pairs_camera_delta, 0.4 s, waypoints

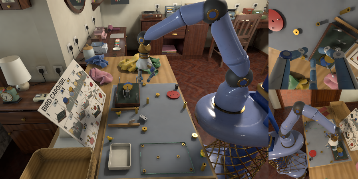R 57 -57 973, 2 81 58, -100 -2 6, 35, tips 0 -26 147, 22 13 147, -22 12 147. Base. Camera 648, -3 -81 -58

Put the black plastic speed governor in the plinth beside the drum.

position x=+113 y=-18 z=+25 rotation rx=+0.6 ry=+19.7 rz=+13.3 grip=+2 thumb thumb_x=+0 thumb_y=-1 thumb_z=+0 index index_x=+1 index_y=+0 index_z=-1 middle middle_x=-1 middle_y=+1 middle_z=+0 | base forward=+0 left=+0 turn_left=+0.0
